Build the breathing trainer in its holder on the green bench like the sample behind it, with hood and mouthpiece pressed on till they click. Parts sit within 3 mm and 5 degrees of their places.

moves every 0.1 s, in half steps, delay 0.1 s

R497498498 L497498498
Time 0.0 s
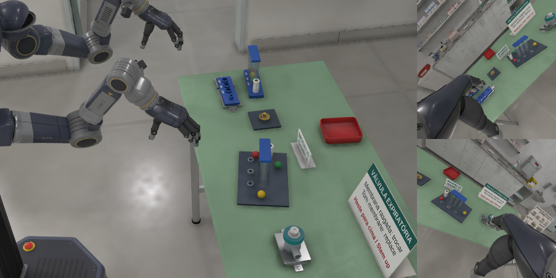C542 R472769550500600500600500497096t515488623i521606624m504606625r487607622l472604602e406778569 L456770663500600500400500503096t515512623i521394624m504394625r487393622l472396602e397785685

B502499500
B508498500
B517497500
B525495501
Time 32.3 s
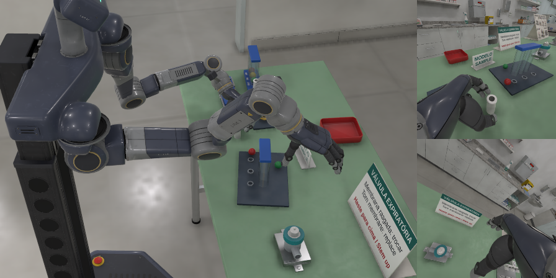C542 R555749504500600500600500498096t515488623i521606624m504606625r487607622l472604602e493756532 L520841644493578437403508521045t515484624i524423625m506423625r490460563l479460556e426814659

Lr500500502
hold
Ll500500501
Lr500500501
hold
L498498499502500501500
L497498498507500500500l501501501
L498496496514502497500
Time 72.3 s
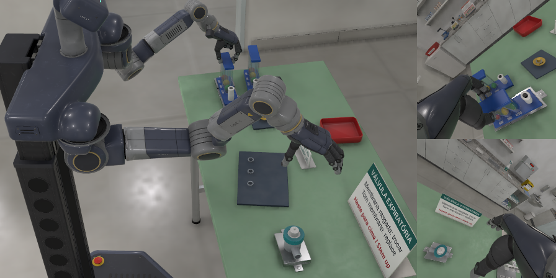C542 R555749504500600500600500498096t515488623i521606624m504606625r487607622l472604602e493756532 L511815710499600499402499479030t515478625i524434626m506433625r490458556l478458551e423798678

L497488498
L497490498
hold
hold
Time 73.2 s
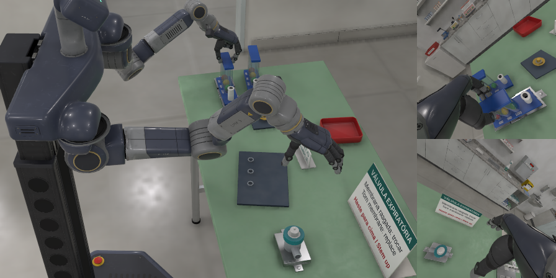C542 R555749504500600500600500498096t515488623i521606624m504606625r487607622l472604602e493756532 L511814710499600499402499479030t515479625i524434626m506433625r490458556l478458551e423799678

Lt500502500i500498500m500498500r500501500
Lt500503500i500497500m500497500
Lt500504500i500496500m500496500
Lt500510500i500486500m500488500r500500503l500502504
Lt500507500r500501504l500501503
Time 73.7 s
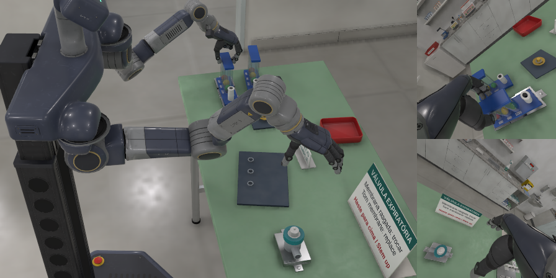C542 R555749504500600500600500498096t515488623i521606624m504606625r487607622l472604602e493756532 L511815710499600499402499479038t515482624i524430626m506429625r490458556l478458551e423799678

Lr500501507l501502505
Ll500500503
Lr500501504l500500503
Lr499500502l500500502
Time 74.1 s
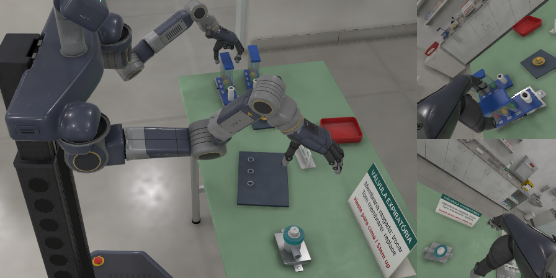C542 R555749504500600500600500498096t515488623i521606624m504606625r487607622l472604602e493756532 L511815710499600499402499479056t514489624i524417626m506418625r491459563l478460556e423799678

L497496498r500500502l501501503
L495480497l501500501
L491462492r500500501l501500501e499482516
L482450477
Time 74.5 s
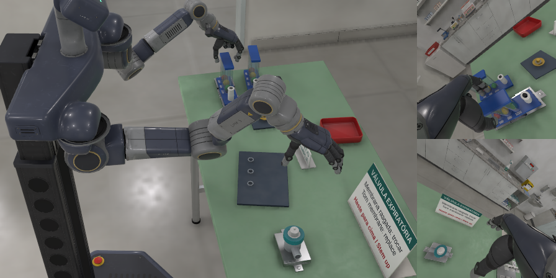C542 R555749504500600500600500498096t515488623i521606624m504606625r487607622l472604602e493756532 L511812709499600499402499479056t514489624i524417626m506418625r490460566l479460559e423798678

L471444465m500499501
L465446459
L467456460
L475468466
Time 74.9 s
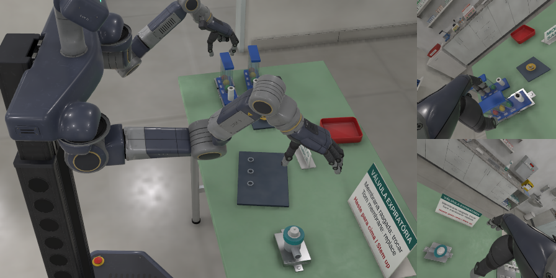C542 R555749504500600500600500498096t515488623i521606624m504606625r487607622l472604602e493756532 L505801702500600499402499478057t514489624i524417626m506417626r490460566l479461559e421796680

L481478475
L489488485
hold
hold
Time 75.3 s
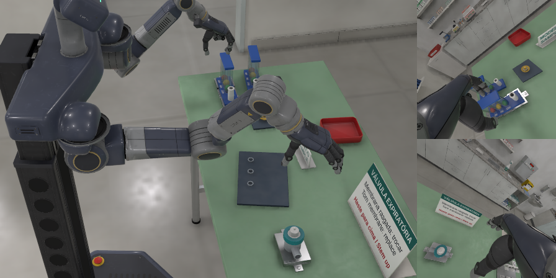C542 R555749504500600500600500498096t515488623i521606624m504606625r487607622l472604602e493756532 L502797698499600499402499478057t514489624i524417626m506417626r490460566l479461559e420796680

L498498499
hold
hold
hold
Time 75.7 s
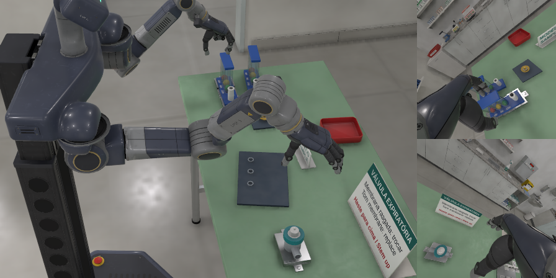C542 R555749504500600500600500498096t515488623i521606624m504606625r487607622l472604602e493756532 L502797698499600499402499479057t514489624i524417626m506417626r490460566l479461559e420796680

hold
hold
hold
hold
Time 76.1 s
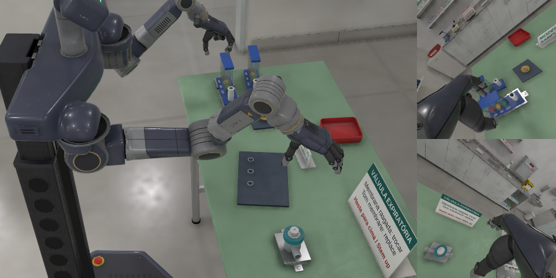C542 R555749504500600500600500498096t515488623i521606624m504606625r487607622l472604602e493756532 L502797698499600499402499479057t514489624i524417626m506417626r490460566l479461559e420796680

done
